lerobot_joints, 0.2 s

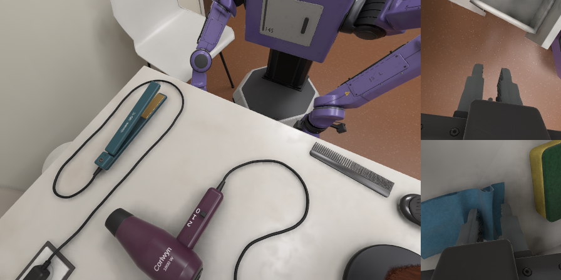R joints 55 13 56 42 -100 -30 -26, 538 -185 151, 28 0 -96, 96 0 28, 26. L joints 145 33 15 126 -61 -33 -12, 437 211 528, 17 -14 -98, -96 -26 -13, 21. Torso joints 377. Camera 830 180 1241, -32 -32 -89, -52 84 -12
{"right_j1.pos": 55.1, "right_j2.pos": 12.9, "right_j3.pos": 56.2, "right_j4.pos": 41.6, "right_j5.pos": -100.2, "right_j6.pos": -30.3, "right_j7.pos": -25.7, "right_grip.pos": 28, "left_j1.pos": 144.6, "left_j2.pos": 33.1, "left_j3.pos": 15.3, "left_j4.pos": 126.4, "left_j5.pos": -60.9, "left_j6.pos": -32.7, "left_j7.pos": -11.9, "left_grip.pos": 22, "t1.pos": 376.9}

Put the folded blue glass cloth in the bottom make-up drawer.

{"right_j1.pos": 55.5, "right_j2.pos": 12.9, "right_j3.pos": 56.3, "right_j4.pos": 41.5, "right_j5.pos": -99.5, "right_j6.pos": -30.5, "right_j7.pos": -26.2, "right_grip.pos": 28, "left_j1.pos": 144.6, "left_j2.pos": 33.1, "left_j3.pos": 15.3, "left_j4.pos": 126.4, "left_j5.pos": -60.9, "left_j6.pos": -32.7, "left_j7.pos": -11.8, "left_grip.pos": 22, "t1.pos": 376.9}
